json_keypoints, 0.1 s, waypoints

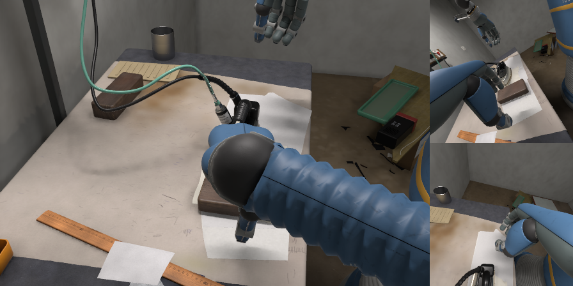R 614 -170 1059, 25 11 -96, -32 -93 -19, 43, tips 33 65 194, 37 138 199, 7 130 199, -22 127 193. L 591 333 952, 10 -22 -97, -15 96 -23, 94, tips 25 -7 198, 38 -127 200, 7 -128 200, -22 -129 194. Camera 532 898 1497, 16 -79 -60, -98 -19 0
{"right": {"points": [584.5, -184.1, 1174.7, 624.1, -141.1, 1065.3, 604.1, -199.5, 1053.1], "thumb": [33.1, 65.1, 194.3], "index": [36.9, 137.7, 199.5], "middle": [7.0, 130.2, 199.3], "ring": [-21.9, 126.8, 193.5]}, "left": {"points": [578.4, 358.9, 1068.0, 582.1, 387.8, 938.3, 599.4, 277.8, 964.8], "thumb": [24.5, -7.5, 197.8], "index": [37.9, -127.3, 199.6], "middle": [6.5, -128.2, 199.5], "ring": [-22.0, -129.2, 194.2]}}

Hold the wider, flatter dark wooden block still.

{"right": {"points": [584.8, -183.9, 1174.5, 624.4, -141.8, 1064.8, 604.3, -199.6, 1053.1], "thumb": [32.5, 64.9, 194.2], "index": [36.8, 136.8, 198.6], "middle": [7.1, 130.3, 199.3], "ring": [-21.9, 127.0, 193.5]}, "left": {"points": [561.2, 390.6, 1090.8, 573.2, 420.5, 961.8, 595.1, 311.7, 989.3], "thumb": [24.5, -7.7, 197.8], "index": [36.9, -126.9, 199.7], "middle": [6.6, -128.6, 199.4], "ring": [-22.0, -129.0, 194.2]}}
